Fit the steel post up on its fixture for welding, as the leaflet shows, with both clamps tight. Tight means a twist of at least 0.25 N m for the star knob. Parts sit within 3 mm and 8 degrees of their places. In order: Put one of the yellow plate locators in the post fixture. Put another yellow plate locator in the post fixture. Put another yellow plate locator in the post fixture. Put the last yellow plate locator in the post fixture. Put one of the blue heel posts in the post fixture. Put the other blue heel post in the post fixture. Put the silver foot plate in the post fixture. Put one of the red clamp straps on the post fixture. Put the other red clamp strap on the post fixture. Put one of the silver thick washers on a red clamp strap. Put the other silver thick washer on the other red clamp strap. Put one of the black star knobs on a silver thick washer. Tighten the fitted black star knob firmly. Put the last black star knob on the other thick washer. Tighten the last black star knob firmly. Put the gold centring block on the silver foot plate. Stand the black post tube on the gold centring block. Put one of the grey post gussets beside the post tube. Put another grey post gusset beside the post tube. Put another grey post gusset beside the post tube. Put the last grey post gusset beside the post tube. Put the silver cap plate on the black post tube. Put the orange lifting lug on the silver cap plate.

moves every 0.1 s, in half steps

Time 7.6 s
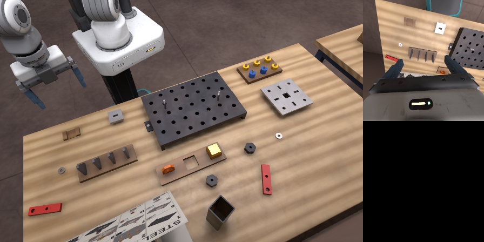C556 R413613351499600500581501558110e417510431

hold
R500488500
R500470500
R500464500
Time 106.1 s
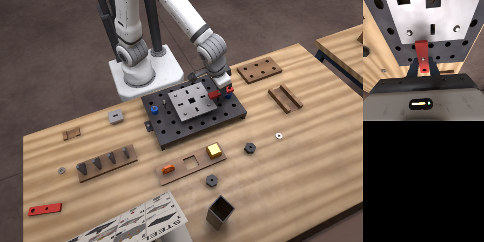C556 R531663392524597509465500594026e456560437

R500508500
R500508500
R499508502
R499510502
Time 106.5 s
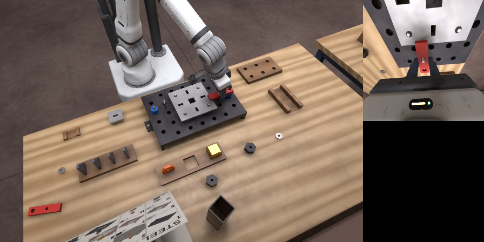C556 R531666392524597509465500594026e457560436

R500510500
R498510499
R498506499
hold
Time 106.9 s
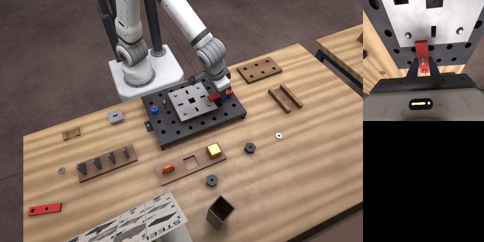C556 R532667392524597509465500594026e458560436

hold
R500498500
hold
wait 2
R500500500500500500514
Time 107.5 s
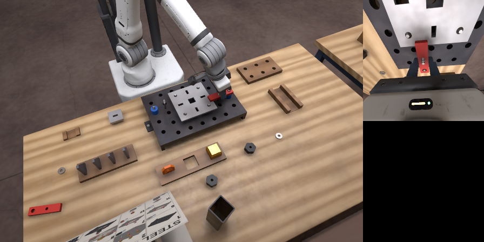C556 R532667392524597509465500594026e458561436

R500500500500500500511
hold
hold
R498494499500500500507
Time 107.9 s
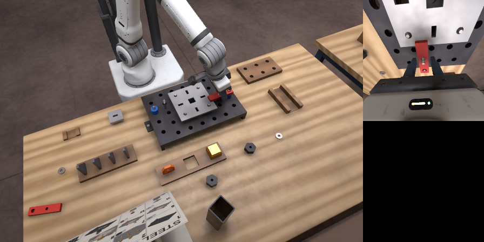C556 R532667392524597509465500594037e458560436

R497476500
R492456497
R483440490499502502500
R465440474
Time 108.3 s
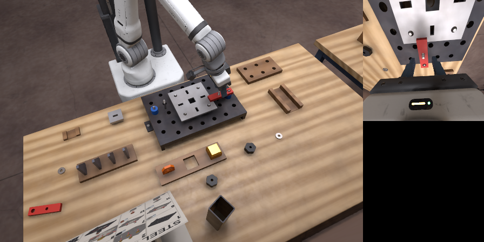C556 R530659391524597509466500594044e454559438

R435460457500502503500
R411484439499504504500
R398500429499504504500
R395506427499504504500
